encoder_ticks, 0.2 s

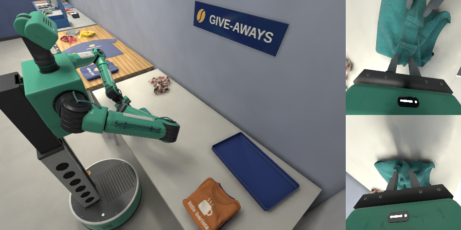R joints 65 26 -110 127 -155 79 29, 395 -16 51, 42 19 -89, -91 14 -40, 30. L joints 70 43 -116 132 23 -66 19, 400 111 52, 40 -23 -89, -92 -5 -40, 30. Torso joints 709. Base. Camera 102 -886 950, 41 60 -69, 82 -57 0
2789,2340,797,3489,289,2948,2373,30,2844,2532,732,3554,2309,1298,2269,30,709,0,0,2048

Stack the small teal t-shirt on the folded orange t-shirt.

2792,2336,794,3500,292,2957,2379,50,2842,2534,732,3568,2308,1287,2273,50,708,0,0,2048
